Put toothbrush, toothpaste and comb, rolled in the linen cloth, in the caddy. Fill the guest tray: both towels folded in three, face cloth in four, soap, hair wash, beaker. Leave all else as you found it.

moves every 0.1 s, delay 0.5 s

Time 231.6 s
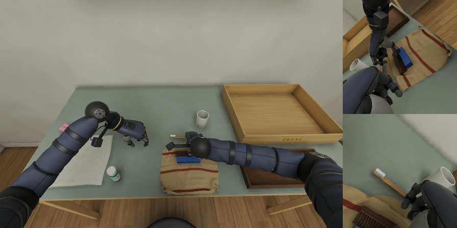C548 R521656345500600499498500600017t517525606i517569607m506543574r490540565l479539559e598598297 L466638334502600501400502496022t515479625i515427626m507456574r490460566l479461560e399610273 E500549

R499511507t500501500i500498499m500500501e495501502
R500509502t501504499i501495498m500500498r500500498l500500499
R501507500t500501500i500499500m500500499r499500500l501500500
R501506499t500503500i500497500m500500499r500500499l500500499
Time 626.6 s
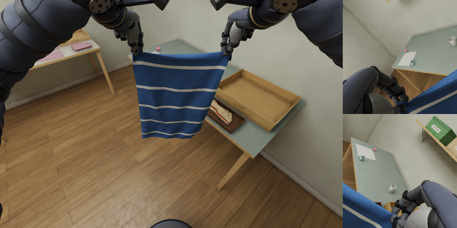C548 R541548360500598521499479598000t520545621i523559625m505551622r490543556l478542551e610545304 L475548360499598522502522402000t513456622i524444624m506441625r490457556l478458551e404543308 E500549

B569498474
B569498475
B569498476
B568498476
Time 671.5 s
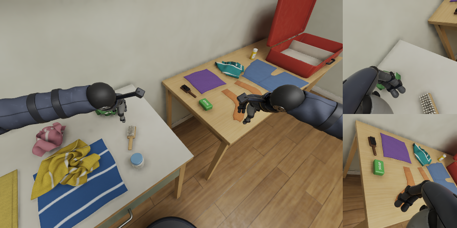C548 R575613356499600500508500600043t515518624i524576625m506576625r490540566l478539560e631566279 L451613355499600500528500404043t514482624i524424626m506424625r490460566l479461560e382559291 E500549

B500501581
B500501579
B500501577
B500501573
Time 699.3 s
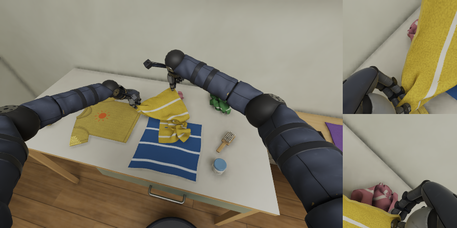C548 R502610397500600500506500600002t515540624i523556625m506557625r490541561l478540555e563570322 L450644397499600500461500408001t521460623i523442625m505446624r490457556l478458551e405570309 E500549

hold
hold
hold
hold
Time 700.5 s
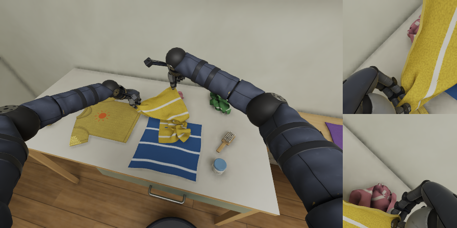C548 R502609398500600500506500600000t515541624i523555625m506556625r490541562l479540556e564570323 L451644398499600500461500408001t521460623i523442625m505446624r490457556l478458551e405570309 E500549

R502498499r499501498 L500492498500499500500
R503495497 L499486498500498500500
R505493495 L499481498500497500500
R507491493 L499475498500496500500
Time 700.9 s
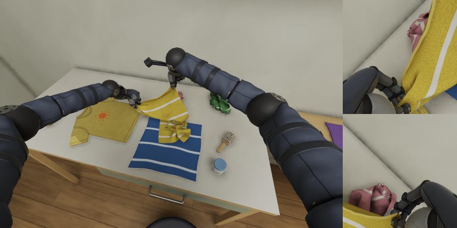C548 R502609398500600500506500600000t516543623i524554625m506554624r490541558l478541553e564570323 L450644398499600500461500408001t521460623i523442625m505446624r490457556l478458551e405570309 E500549

R507490492 L500472496500495500500e491482498
R508489492 L500470495500495500500
R508489491 L500471494500495500500
R509489491 L500472493500495500500
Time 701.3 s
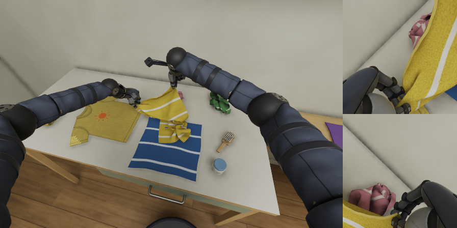C548 R503607397500600500506500600000t516543623i524554625m506554624r490543556l478542551e566569322 L450640397500600500463500407001t521460623i523442625m505446624r490457556l478458551e402567308 E500549

R509489492 L500473493499495500500
R509488491500499500500 L500474493500495500500
R508487490 L500474492500495500500
R509486488501499499500e514493498 L501475489501496500500e492485495
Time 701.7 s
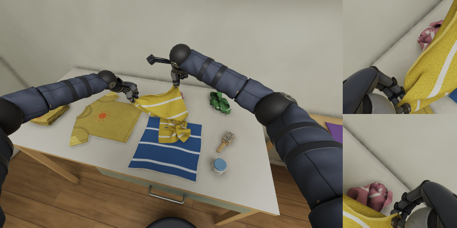C548 R506603394500600500506500600000t516543623i524554625m506554624r490543556l478542551e571568322 L450628395499600500470500405001t521460623i523442625m505446624r490457556l478458551e398560307 E500549

R509486486502499499500 L502475486501496500500t498480491
R510486485502499500500 L503477483501496500500
R510486485501499500500 L506477482502495500500
R510486484501499500500 L507477481502495500500
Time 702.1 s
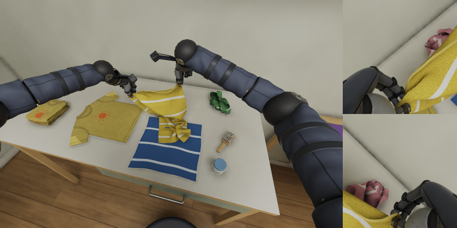C548 R510598390500600500505500600000t516543623i524554625m506554624r490543556l478542551e576567321 L450617392499600501478501403001t520460623i523442625m505446624r490457556l478458551e395555305 E500549

R510485484502499500500 L508478480501496500500
R510485483502498500500 L508478479501496500500
R511484483 L509478478502496500500
R511484484501499500500 L510478479502495500500
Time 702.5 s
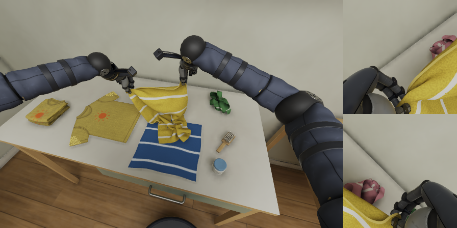C548 R514593385500600503504497600000t516543623i524554625m506554624r490543556l478542551e581566320 L451607387500600502483502401001t520460623i523442625m505446624r490457556l478458551e392551303 E500549

R511483484502499500500 L511480480501495500500e500487499
R511482485502498500500 L512479482501496499500
R512481486 L512478484501496500500
R512481487501499499500 L512477487502496500500
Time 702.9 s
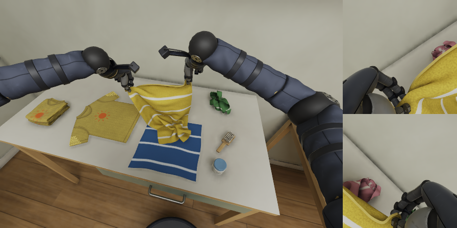C548 R519586377500600506502494600000t516543623i524554625m506554624r490543556l478542551e590564318 L455597377499600506491506401001t520460623i523442625m505446624r490457556l478458551e388547299 E500549

R512481489502499499500e512489495 L511476489502496500500
R512479491502499500500e513488494 L510476490502498500500
R512478491502499500500 L510475491502499500500
R513478491502500500500i497489495 L510474493502500500500
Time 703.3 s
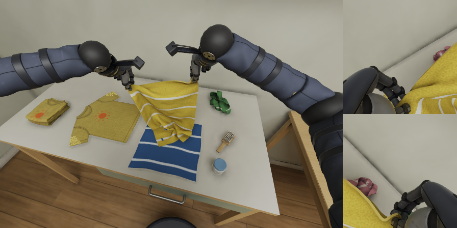C548 R524578371499600509500491600000t517543623i524554625m506554624r490543556l478542551e596562315 L460587369500600509498509400001t520459623i523442625m505445624r490457556l478458551e389542299 E500549

R513477492503500500500 L510474494502500500500
R512475493503500500500 L510474494503500500500
R512475493502500500500m500491496 L511474493503500500500
R512473493502500500500t502520491 L512474493502500500500
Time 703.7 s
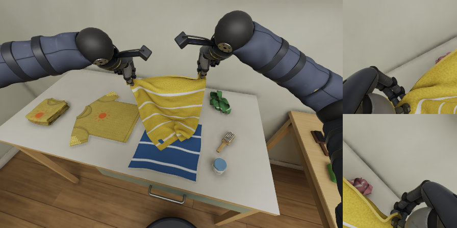C548 R529570366500599512499488599000t517543623i524554625m506554624r490543556l478542551e601557313 L465577365499599512502512401001t520459623i523442625m505445624r490457556l478458551e391537301 E500549

R512472494503500500500 L512473493502500500500e509482501
R511475495 L511476494502500500500
R510479496502500500500i498488495 L509479496502500500500
R507484497 L507484498502500500500
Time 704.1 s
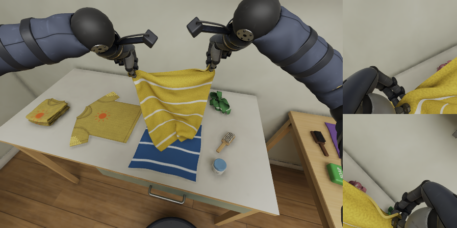C548 R534561364500599516498484599000t516543623i523555625m506554624r490543556l478542551e604554311 L468567363499599516502516401001t520459623i523442625m505445624r490457556l478458551e393533301 E500549

R504488498 L504489499
R502493499 L502494499
hold
hold
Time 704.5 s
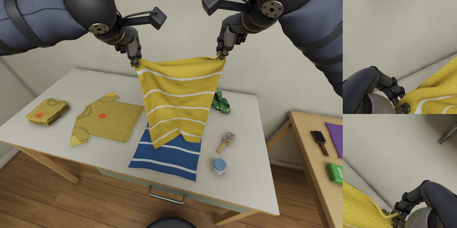C548 R540548361499598519499481598000t516543623i523555625m507554624r490543556l478542551e606548310 L474555360499598519502519402001t520459623i523442626m505445624r490457556l478458551e398525303 E500549

R500500500501500500500
Rm499490495
hold
R500499500 L500499500
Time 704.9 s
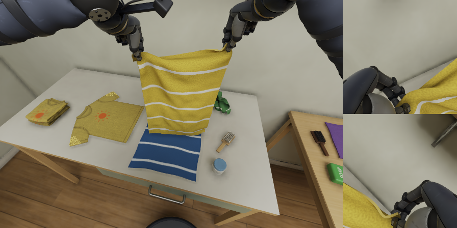C548 R541544360499598520498480598000t517543623i523555625m507554624r490543556l478542551e607547309 L476551360499598521502521402001t520459623i523441626m505445624r490457556l478458551e399524303 E500549

R500496500e501492499 L499495500e499495499
R499489500e501486499 L500489499e499489499
R500482499e500482500 L500483499e500483500
R500477499e499478501 L500477499e500479500
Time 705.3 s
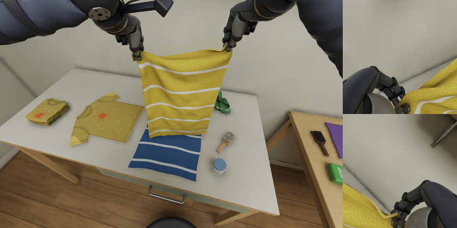C548 R541544360499598521498479598000t517543623i523555625m507554624r490543556l478542551e607547309 L476551360499598521502521402001t520459623i523441626m505445624r490457556l478458551e399524303 E500549

R500473499e498475501 L500473500e500476500
R500474499e498475501 L500474500e500477500
R500477500e500477500 L500477500e500478500
R500480500e500479500 L500479499e500479500
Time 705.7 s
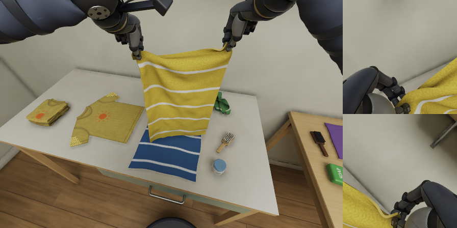C548 R541544360499598521498479598000t517543623i523555625m507554624r490543556l478542551e607545309 L476551359499598521502521402001t520459623i523441626m505445624r490457556l478458551e399522303 E500549

R500478500e499478500 L500478499e500478499
R500479500e499480500 L500480500e500480500
R500480499e500480500 L500480500e500481500
R500483499e500482500 L500482500e500482500
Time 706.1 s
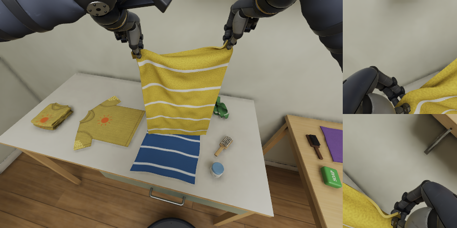C548 R541542360499598521498479598000t517543623i523555625m507554624r490543556l478542551e607545309 L476549360499598521502521402001t520459623i523441626m505445624r490457556l478458551e399523303 E500549

R500483500e500482500 L500482500e499482500
R500480500e500480500 L500480500e499480500
R500478500e500478500 L500478499e499479500
R500479499e500479500 L500480499e499479500
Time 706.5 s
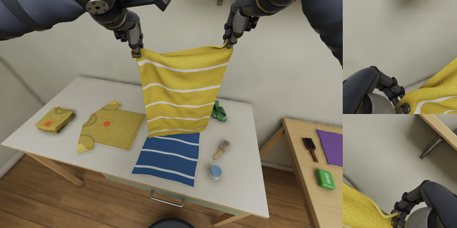C548 R541542361499598521498479598000t517543623i523555625m507554624r490543556l478542551e607544309 L476549360499598521502521402001t520459623i523441626m505445624r490457556l478458551e399522303 E500549

R500484499e501481499 L500484499e499480500
R500490500e501487499 L500490500e499486500
hold
hold
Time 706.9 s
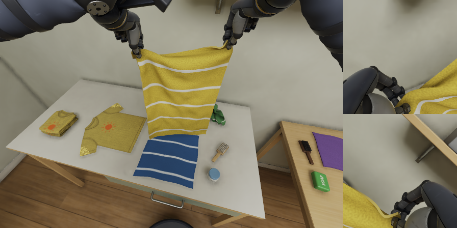C548 R541543360499598521498479598000t517543623i523555625m507554624r490543556l478542551e607544309 L476549360499598521502521402001t520459623i523441626m505445624r490457556l478458551e399522303 E500549

hold
hold
hold
hold
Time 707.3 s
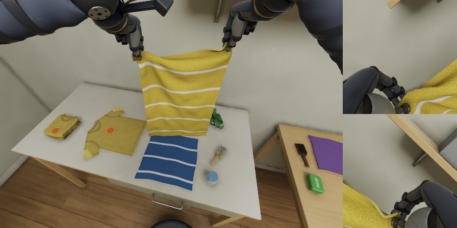C548 R541544361499598521499479598000t517543623i523555625m507554624r490543556l478542551e607546309 L476551360499598521502521402001t520459623i523441626m505445624r490457556l478458551e399524303 E500549

hold
hold
hold
hold
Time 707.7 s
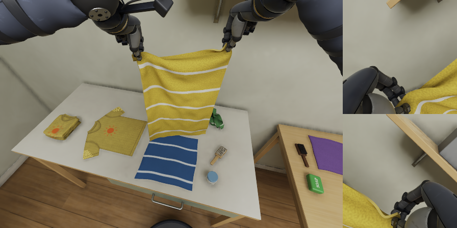C548 R541544360499598521498479598000t517543623i523555625m507554624r490543556l478542551e607546309 L476551360499598521502521402001t520459623i523441626m505445624r490457556l478458551e399524303 E500549

hold
hold
hold
hold
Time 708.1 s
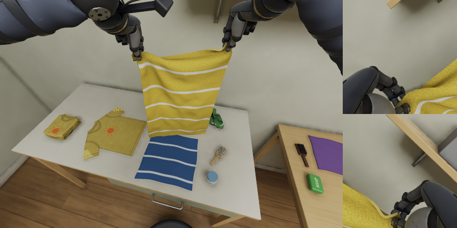C548 R541544360499598521498479598000t517543623i523555625m507554624r490543556l478542551e607546309 L476551360499598521502521402001t520459623i523441626m505445624r490457556l478458551e399524303 E500549

hold
hold
hold
hold
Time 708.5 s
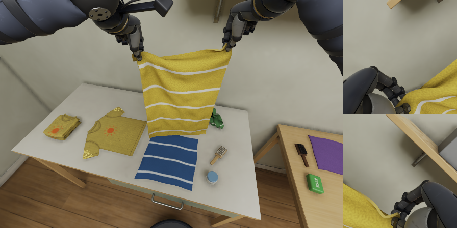C548 R541544360499598521498479598000t517543623i523555625m507554624r490543556l478542551e607546309 L476551360499598521502521402001t520459623i523441626m505445624r490457556l478458551e399524303 E500549

hold
hold
hold
hold
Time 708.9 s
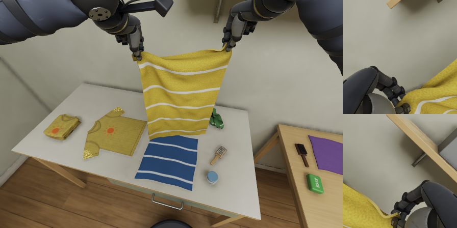C548 R541544360499598521498479598000t517543623i523555625m507554624r490543556l478542551e607546309 L476551360499598521502521402001t520459623i523441626m505445624r490457556l478458551e399523303 E500549

hold
hold
hold
B500500501
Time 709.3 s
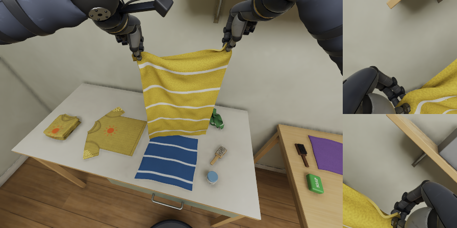C548 R541544360499598521498479598000t517543623i523555625m507554624r490543556l478542551e607546309 L476551360499598521502521402001t520459623i523441626m505445624r490457556l478458551e399524303 E500549

B500500504
B500500509
B500500515
B500500521
L498499499 B500500526
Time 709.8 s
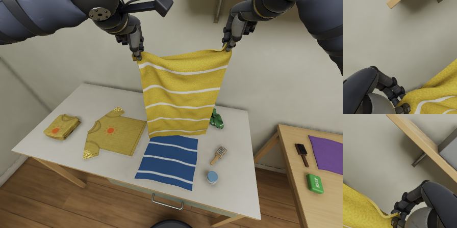C548 R541544360499598521498479598000t517543623i523555625m507554624r490543556l478542551e607546309 L476551360499598521502521402001t520459623i523441626m505445624r490457556l478458551e399524303 E500549

B500500531
B500500536
L499500500 B500500540
B500500545
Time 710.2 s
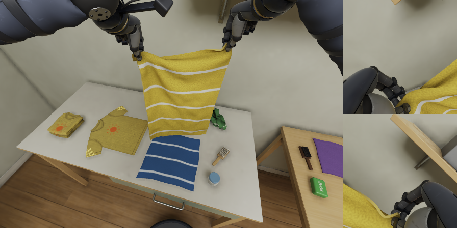C548 R541544360499598521498479598000t517543623i523555625m507554624r490543556l478542551e607546309 L476551360499598521502521402001t520459623i523441626m505445624r490457556l478458551e399523303 E500549

R499500500 B500500550
B500500555
L498500499 B500500558
R498499499 B500500562
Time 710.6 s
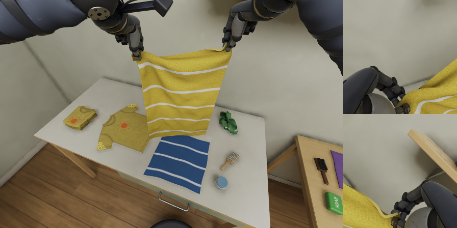C548 R541544360499598521498479598000t517543623i523555625m507554624r490543556l478542551e607546309 L475551359499598521502521402001t519459623i523441626m505445624r490457556l478458551e399523303 E500549

Rt501521490 B500500566
B500500570
B500500573
B500500575
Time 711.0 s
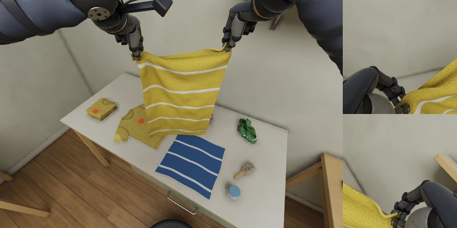C548 R541544361499598521498479598000t517543623i523555625m507553624r490543556l478542551e607546309 L475551359499598521502521402001t519459623i523442626m505445624r490457556l478458551e399524302 E500549

B500500578
L499499499 B500500580
B500500582
B500500584
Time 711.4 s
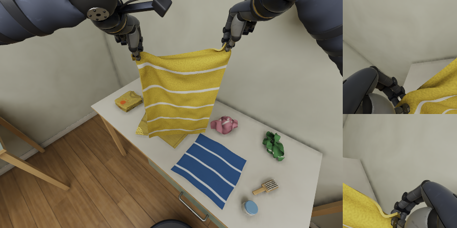C548 R541544361499598521498479598000t517543623i523555625m507553624r490543556l478542551e607546309 L475551359499598521502521402001t519459623i523442626m505445624r490457556l478458551e399524302 E500549

B500500586
B500500586
B500500586
B500500587
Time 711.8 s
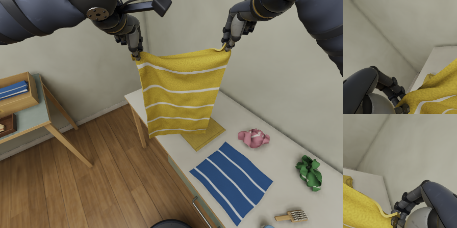C548 R541544360499598521498479598000t518543623i523555625m507553624r490543556l478542551e607546309 L475551359499598521502521402001t518459623i523442626m505444624r490457556l478458551e398524302 E500549

B500500587
B500500587
B500500586
B500500585
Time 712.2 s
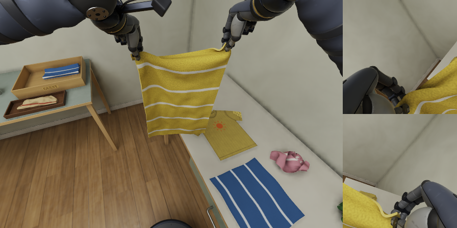C548 R541544360499598521498479598000t518543623i523555625m507552624r490543556l478542551e607546309 L475551359499598521502521402001t518459623i523442626m505444624r490457556l478458551e399524302 E500549

B500500583
B500500581
B500500579
B500500576
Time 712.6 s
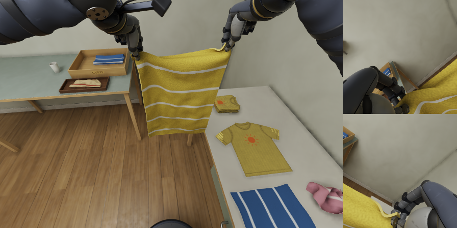C548 R541544360499598521498479598000t518543623i523555625m507552624r490543556l478542551e607546309 L475551359499598521502521402001t518459623i523442626m505444624r490457556l478458551e399524302 E500549

Lm500510495 B500500574
B500500571
Rt500520491 B500500567
B500500563
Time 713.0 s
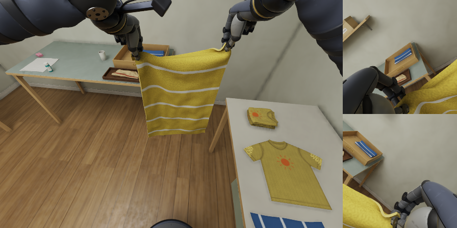C548 R541544360499598521498479598000t518543623i523555625m507552623r490543556l478542551e607546309 L475551359499598521502521402001t517459622i523442626m505444624r490457556l478458551e399524302 E500549

B500500560
B500500556
Rt500520490i498487495 L501500500 B500500551
B500500546
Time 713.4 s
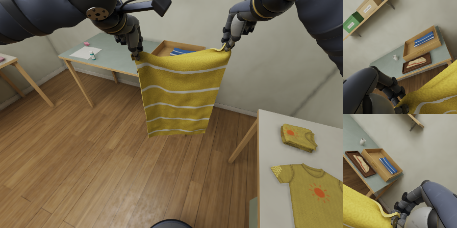C548 R541544361499598521499479598000t518544623i523555625m507551623r490543556l478542551e607546309 L475551359499598521502521402001t517459622i523442625m505444624r490457556l478458551e399524302 E500549

B500500542
L501499499 B500500537
R502500499t499521490 B500500532
B500500527
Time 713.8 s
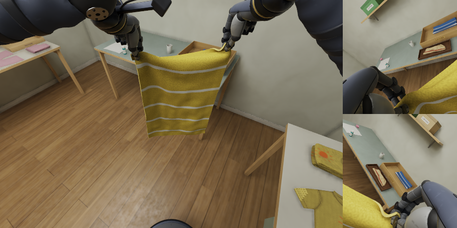C548 R541544361499598521499479598000t518544623i523555625m507551623r490543556l478542551e609546307 L475551359499598521502521402001t517459622i523442626m505444624r490457556l478458551e400524304 E500549

B500500522
L501500500 B500500516
L502500500 B500500511
hold
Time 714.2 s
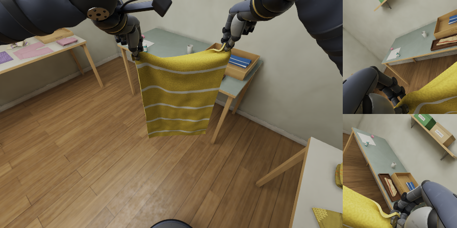C548 R541544360499598521499479598000t519544623i525554625m507551623r490543556l478542551e608546308 L475551359499598521502521402001t517459622i523442626m505444624r490457556l478458551e400524304 E500549

B501500501
B504500499
R501500500 B509500497
B514500495
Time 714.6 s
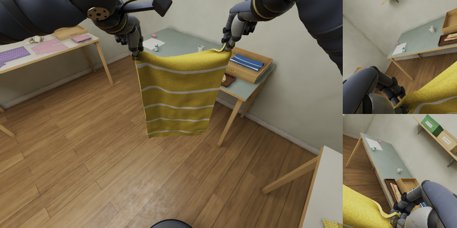C548 R541544360499598521498479598000t519544623i525554625m507551623r490543556l478542551e608546309 L476551359499598521502521402001t517459622i523442626m505444624r490457556l478458551e399524303 E500549

B518500494
B522500493
B526500492
B530500491
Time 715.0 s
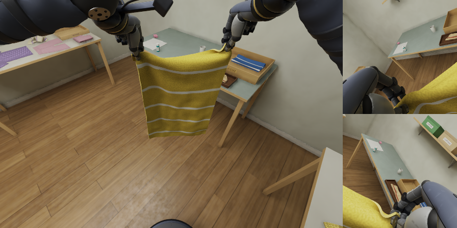C548 R541544361499598521499479598000t519544623i525554625m507551623r490543556l478542551e607546310 L476551360499598521502521402001t517459622i523442626m505444624r490457556l478458551e399524304 E500549

B534500490
B539500488
B542499487
B546499486
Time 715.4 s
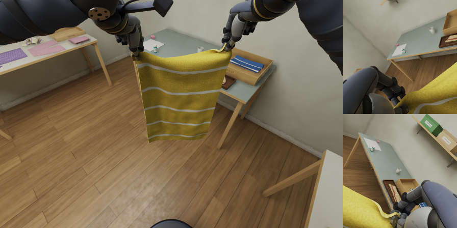C548 R541544360499598521499479598000t519544623i525554625m507551623r490543556l478542551e607546308 L476551359499598521502521402001t517459622i523442626m505444624r490457556l478458551e399524301 E500549

B549499487
B552499487
B555499485
B558499484
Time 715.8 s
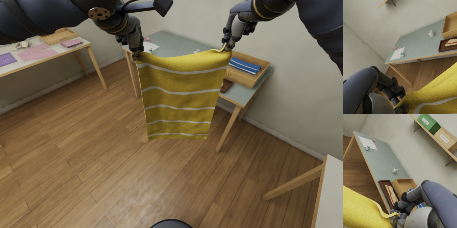C548 R541544360499598521499479598000t519544623i525554625m507551623r490543556l478542551e608546309 L476551360499598521502521402001t517459622i523442625m505444624r490457556l478458551e399524303 E500549

B560499483
B562499482
R501500501 B565499482
B566499481
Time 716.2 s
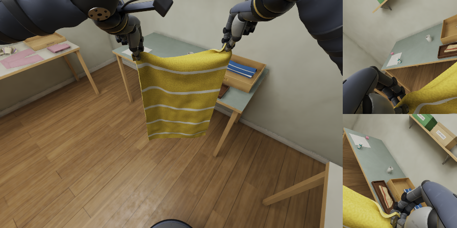C548 R541544360499598521498479598000t519544623i525554625m507551623r490543556l478542551e607546309 L476551360499598521502521402001t517459622i523442626m505444624r490457556l478458551e399524303 E500549

B568499481
R501500500 B569499480
B570499480
R501500500 B570499479
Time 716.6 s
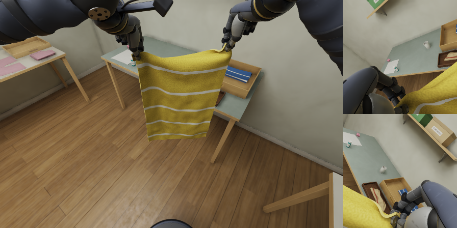C548 R541544360499598521498479598000t519544623i525554625m507551623r490543556l478542551e608546309 L476551360499598521502521402001t517459622i523442626m505444624r490457556l478458551e399524303 E500549

L501500500 B571498479
B571498479
B571499481
R500500500 B570499482
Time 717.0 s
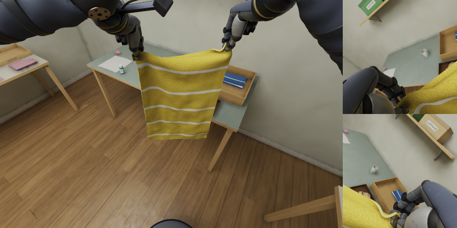C548 R542544360499598521498479598000t519544623i525554625m507551623r490543556l478542551e608546309 L476551359499598521502521402001t517459622i523442626m505444624r490457556l478458551e399524303 E500549

B569499480
R500499499 B568498480
B567498480
B566499482
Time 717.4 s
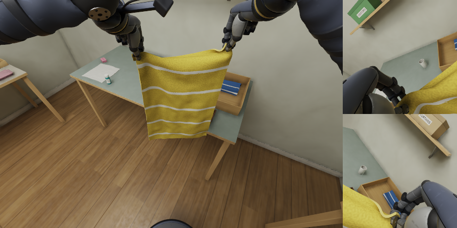C548 R541544360499598521498479598000t519544623i525554625m507551623r490543556l478542551e607546309 L476551359499598521502521402001t517459622i523442626m505444624r490457556l478458551e399524303 E500549

R501500499 L501499499 B564499484
B562499482
B559499483
B557499484
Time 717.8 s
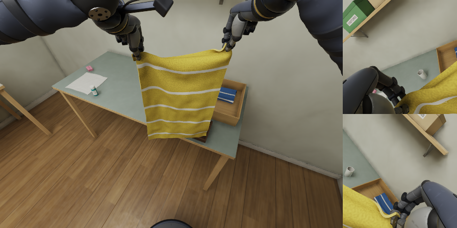C548 R542544360499598521498479598000t519544623i525554625m507551623r490543556l478542551e608546309 L476551359499598521502521402001t517459622i523442626m505444624r490457556l478458551e400524303 E500549

B554499485
B551499486
B547499487
B544499488
